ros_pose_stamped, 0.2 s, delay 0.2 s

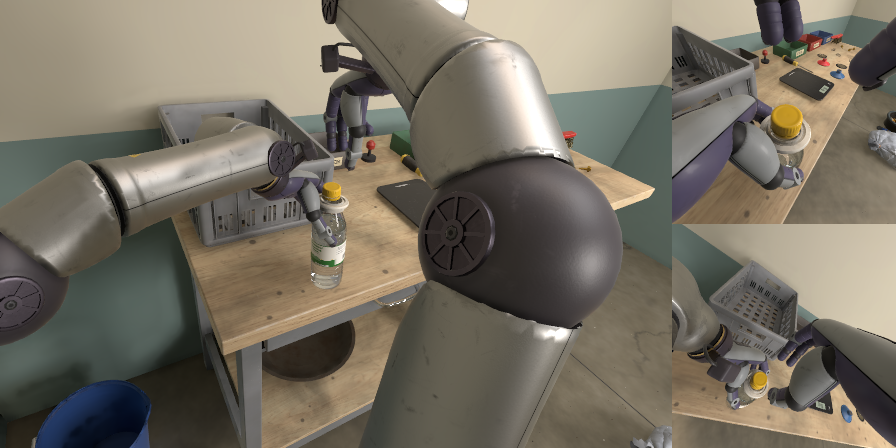R 544 -311 283, 1 -1 -100, 99 14 1, 46, tips 16 20 137, 25 83 138, 5 83 138, -11 31 88. L 546 -310 129, -28 -56 -78, -95 28 14, 58, tips 18 -13 137, 25 -84 138, 6 -90 138, -15 -85 133. Camera 11 -175 535, 79 -21 -58, -17 -98 11
right_pose: {position: {x: 0.5438, y: -0.3112, z: 0.2834}, orientation: {x: 0.656, y: 0.755, z: 0.001, w: 0.007}}
right_gripper: {position: 0.0458}
right_thumb: {thumb_x: 0.0160, thumb_y: 0.0203, thumb_z: 0.1368}
right_index: {index_x: 0.0253, index_y: 0.0825, index_z: 0.1381}
right_middle: {middle_x: 0.0055, middle_y: 0.0826, middle_z: 0.1379}
right_ring: {ring_x: -0.0109, ring_y: 0.0306, ring_z: 0.0882}
left_pose: {position: {x: 0.5461, y: -0.3103, z: 0.1293}, orientation: {x: 0.583, y: -0.743, z: 0.141, w: 0.298}}
left_gripper: {position: 0.0575}
left_thumb: {thumb_x: 0.0178, thumb_y: -0.0129, thumb_z: 0.1370}
left_index: {index_x: 0.0255, index_y: -0.0840, index_z: 0.1379}
left_middle: {middle_x: 0.0055, middle_y: -0.0898, middle_z: 0.1378}
left_ring: {ring_x: -0.0149, ring_y: -0.0854, ring_z: 0.1335}

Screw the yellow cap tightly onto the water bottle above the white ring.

right_pose: {position: {x: 0.5438, y: -0.3113, z: 0.2835}, orientation: {x: 0.656, y: 0.755, z: 0.001, w: 0.007}}
right_thumb: {thumb_x: 0.0155, thumb_y: 0.0196, thumb_z: 0.1368}
right_index: {index_x: 0.0253, index_y: 0.0828, index_z: 0.1381}
right_middle: {middle_x: 0.0055, middle_y: 0.0827, middle_z: 0.1379}
right_ring: {ring_x: -0.0110, ring_y: 0.0309, ring_z: 0.0876}
left_pose: {position: {x: 0.5460, y: -0.3103, z: 0.1293}, orientation: {x: 0.583, y: -0.743, z: 0.141, w: 0.298}}
left_gripper: {position: 0.0817}
left_thumb: {thumb_x: 0.0167, thumb_y: -0.0013, thumb_z: 0.1370}
left_index: {index_x: 0.0276, index_y: -0.1035, index_z: 0.1380}
left_middle: {middle_x: 0.0055, middle_y: -0.1041, middle_z: 0.1378}
left_ring: {ring_x: -0.0160, ring_y: -0.1009, ring_z: 0.1335}
